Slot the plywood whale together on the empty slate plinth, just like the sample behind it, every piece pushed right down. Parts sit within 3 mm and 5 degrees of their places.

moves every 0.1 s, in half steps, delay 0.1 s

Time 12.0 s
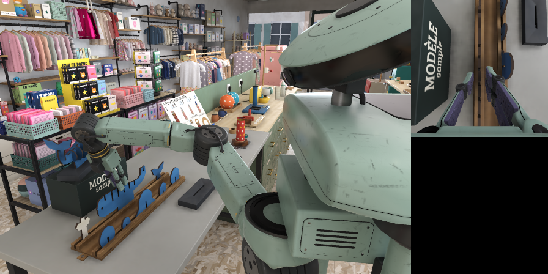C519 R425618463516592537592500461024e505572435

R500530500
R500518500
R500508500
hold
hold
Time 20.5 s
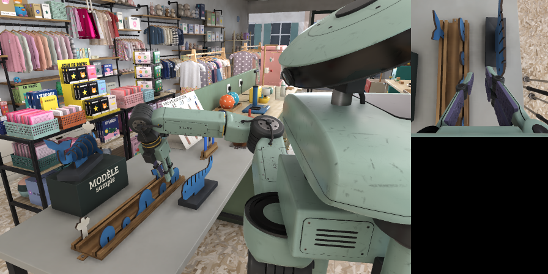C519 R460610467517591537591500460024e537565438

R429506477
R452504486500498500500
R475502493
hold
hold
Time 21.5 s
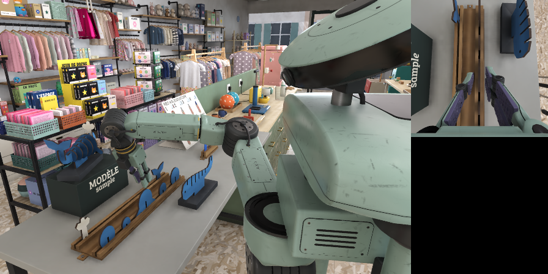C519 R446612462516591537592500461024e526567439

R499538496
R498538498
R500532500
R500524500
R500516500
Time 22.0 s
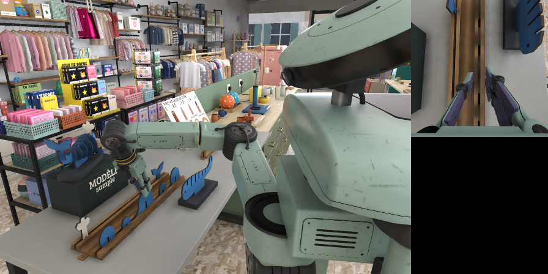C519 R446621461516591537592500461024e526571440

hold
hold
R500500500500500500476
hold
hold
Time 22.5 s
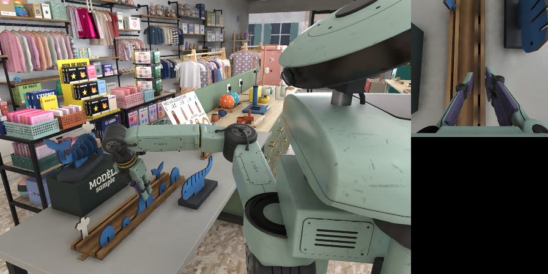C519 R446623461516591537592500461021e526571440

hold
hold
hold
hold
hold
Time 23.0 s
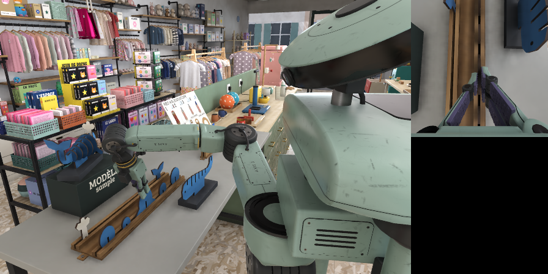C519 R446623461516591537592500461005e526571440

hold
hold
R500484498
R500468500
R504448501500496500500
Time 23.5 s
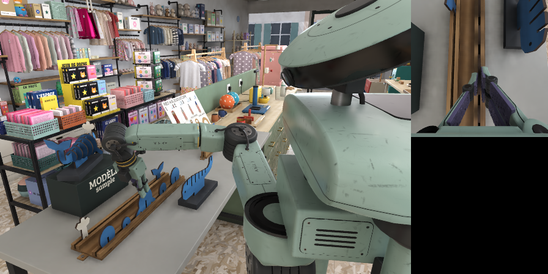C519 R446619461516591537592500461005e526570439

R507436504500492500500
R517426508500484500500
R523428509500478500500
R530430512500472500500
R534436513500466500500
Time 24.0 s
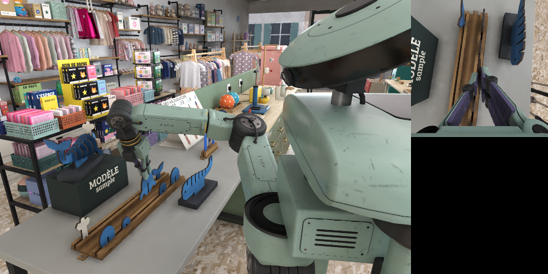C519 R451600463508592539598500479005e533562437

R538442514500462500500e555500499
R538448516500462500500e553512503
R538454516500464500500e551510499
R538458516500464498500
R538464514500464498500
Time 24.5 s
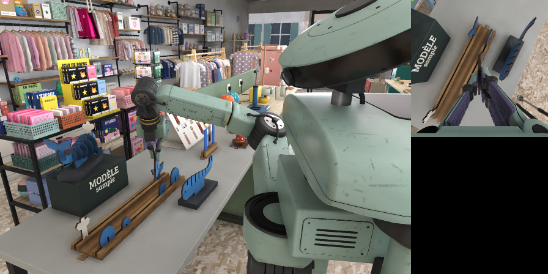C519 R460588467496591540599500511005e548562436

R538470516500462500500
R538476516500462500500
R539480516500462500500
R538488514500464500500
R538494514500464500500
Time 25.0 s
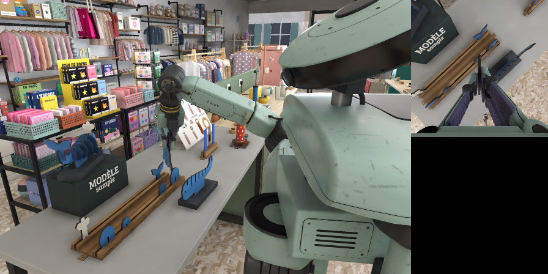C519 R471581471481591536588500547005e561567435

R538498514500462500500
R538502514500462500500e542522493
R538508514500462500500e543524491
R538514514500464500500
R538522514500462500500
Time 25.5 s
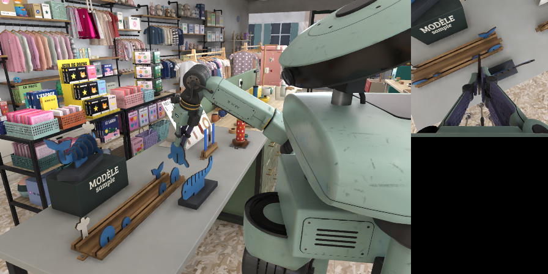C519 R482583475470591527567500574005e572574433

R538526514500462500500
R536530514500466500500
R532528513500470498500
R525522509498476498500
R517516506498482500500
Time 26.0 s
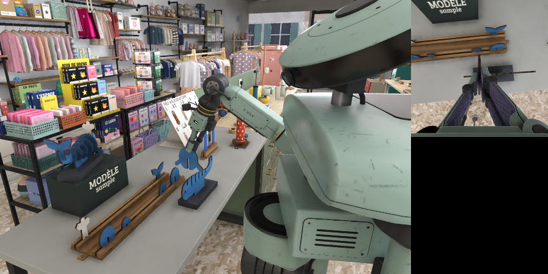C519 R490590478464592518544500590005e578584432

R508510502500490500500
R504504501
hold
hold
R498510502500502500500
R496522501
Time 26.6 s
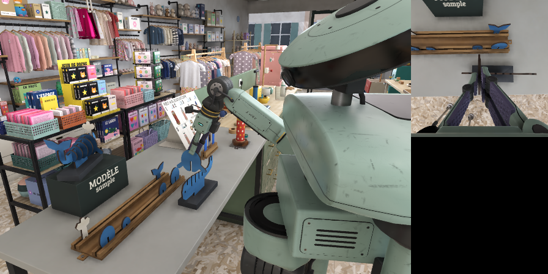C519 R490592478464592517542500591005e579586432

R496540501500502500500
R500554502
R500556500
R500548500
R500538500
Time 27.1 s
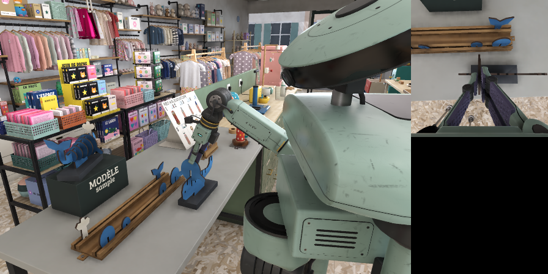C519 R490603478464592517543500590005e581594432

R500526500
R500516500
R500510500
hold
hold
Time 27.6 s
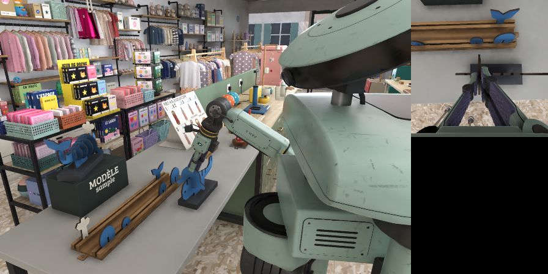C519 R490608478464592517543500590005e582596431

hold
R500506500
R500514500
R500522500
R500524500e496532501
R500522500
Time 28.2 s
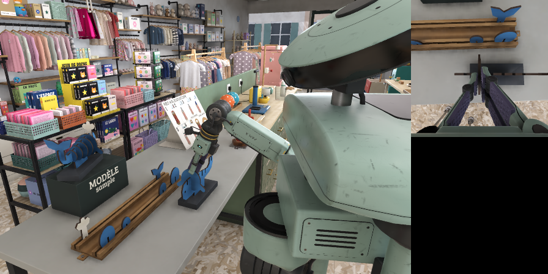C519 R490612478464591517543500590005e582600431

R500518500500500500514
R502510500500502500508
hold
R500502500500500500500
R498500500
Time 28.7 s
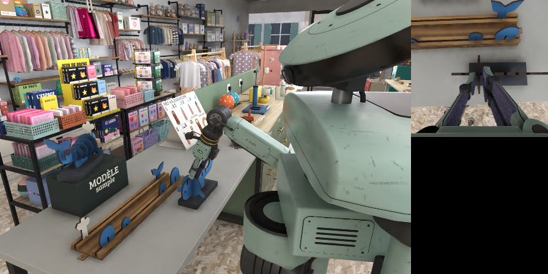C519 R490615478464591518544500590014e582602431

R500492500
R500486500
R500486500
R502488500
R502492500
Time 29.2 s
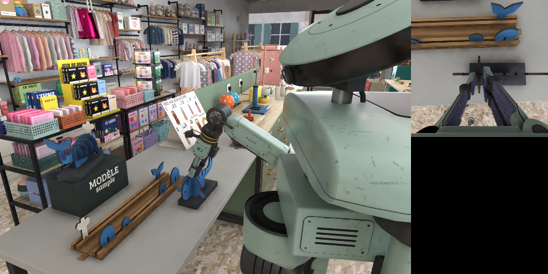C519 R490612478464591517543500590014e582601431

hold
hold
R500500500500500500492
hold
hold
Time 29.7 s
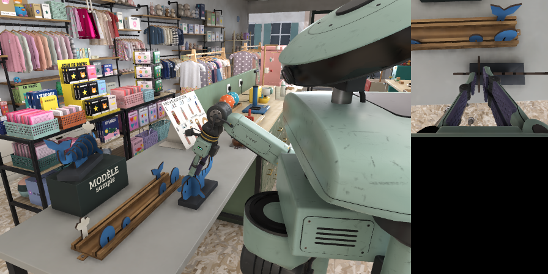C519 R490612478464591518543500590009e582600431

hold
hold
hold
R500504500500500500495
R500508500
R500512500
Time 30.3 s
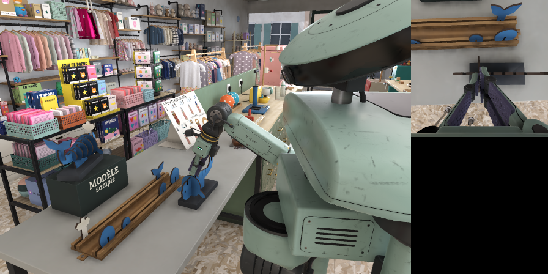C519 R490612478464591517543500590000e582601431

R500512500
R500510500
hold
hold
hold
R500498500
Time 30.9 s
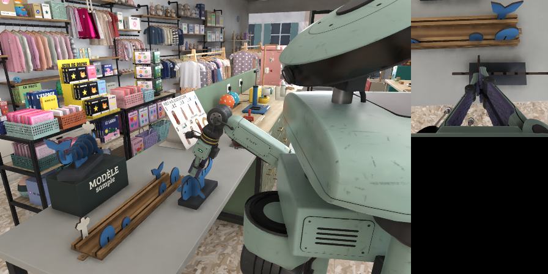C519 R490614478463591518543500590000e582602431

R500490500500500500518
R502484502500506500500
R503482505500512500500
R507478508500520500500
R508472512500526500500
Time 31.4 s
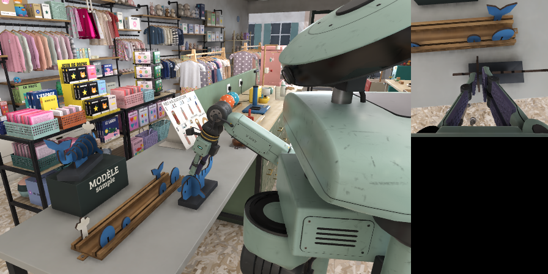C519 R491610479465591520550500586019e582599431

R509468514500532500500
R507470514500534500500
R505472517500536500500
R502476519502538500500
R498482520500536500500
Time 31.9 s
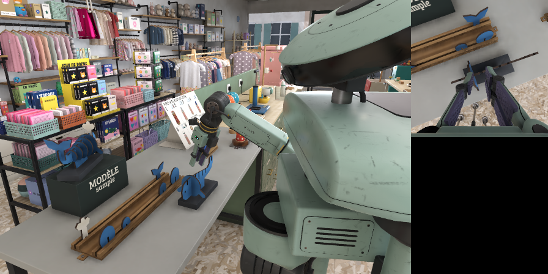C519 R492602483473591531575500566024e581591432

R495484522500536500500
R491488523500536500500
R487490524502536498500
R484496525502536498500
R482500527500536500500e470470508
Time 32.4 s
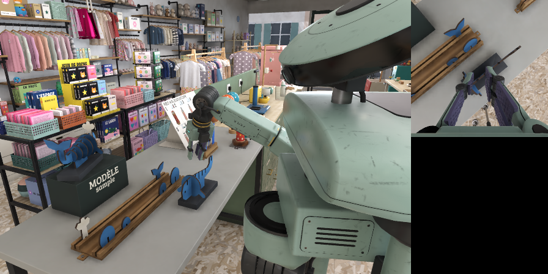C519 R489599490486591538594500535024e574583435

R480504528500536500500e469456504
R475508530502538500500
R470512528502536500500
R469518530500536500500
R466520534502536500500
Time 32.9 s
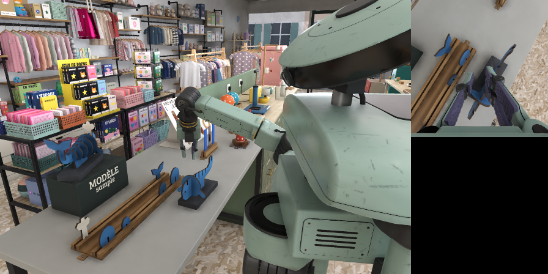C519 R482603499500591541600500502024e562576438

R462524535502536500500
R458530536502536500500
R456532536502534500500
R456534534502532500500
R459532532502530500500
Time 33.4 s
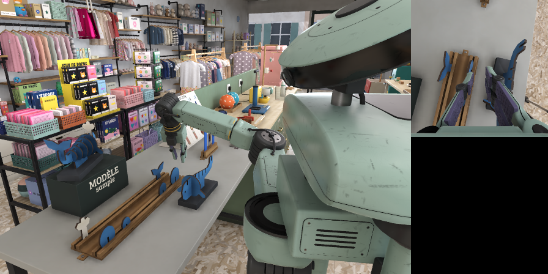C519 R472610507511591540596500473024e542576442

R468526524500522500500
R476520517500516500500
R488510510
R495504503502502500500
hold
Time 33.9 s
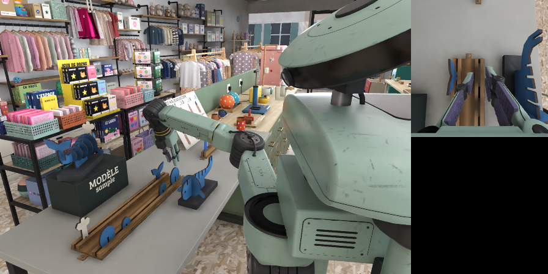C519 R467614511517591538592500461024e532578442

hold
R500508498
R498518498
R498528498
R498536498
